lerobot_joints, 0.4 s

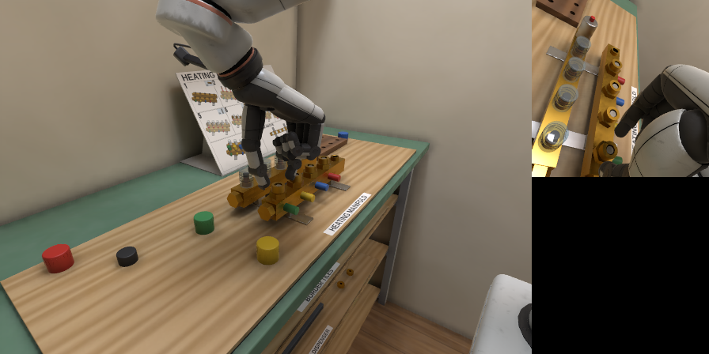R joints -29 16 90 -70 123 90, 528 129 109, 0 0 -100, -21 -98 0, 21, tips 21 36 176, 21 97 178, 9 61 103, -14 59 92, -30 56 84. Torso joints 325. Base. Camera 209 499 321, 63 -66 -41, -73 -68 -2
{"j1.pos": -29.0, "j2.pos": 16.0, "j3.pos": 89.8, "j4.pos": -70.2, "j5.pos": 123.1, "j6.pos": 89.9, "grip.pos": 16, "thumb_x.pos": 21.2, "thumb_y.pos": 36.4, "thumb_z.pos": 176.4, "index_x.pos": 21.4, "index_y.pos": 96.9, "index_z.pos": 177.9, "middle_x.pos": 8.7, "middle_y.pos": 61.3, "middle_z.pos": 103.4, "ring_x.pos": -14.4, "ring_y.pos": 58.5, "ring_z.pos": 92.0, "little_x.pos": -30.3, "little_y.pos": 55.6, "little_z.pos": 84.5, "t1.pos": 325.3, "forward.pos": 0.0, "left.pos": 0.0, "turn_left.pos": 0.0}

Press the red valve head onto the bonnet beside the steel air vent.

{"j1.pos": -34.7, "j2.pos": 20.7, "j3.pos": 80.5, "j4.pos": -73.6, "j5.pos": 122.0, "j6.pos": 79.6, "grip.pos": 22, "thumb_x.pos": 21.0, "thumb_y.pos": 30.5, "thumb_z.pos": 176.4, "index_x.pos": 21.3, "index_y.pos": 102.5, "index_z.pos": 177.8, "middle_x.pos": 8.9, "middle_y.pos": 61.5, "middle_z.pos": 105.3, "ring_x.pos": -14.4, "ring_y.pos": 57.3, "ring_z.pos": 93.2, "little_x.pos": -29.8, "little_y.pos": 55.8, "little_z.pos": 83.8, "t1.pos": 325.3, "forward.pos": 0.0, "left.pos": 0.0, "turn_left.pos": 0.0}
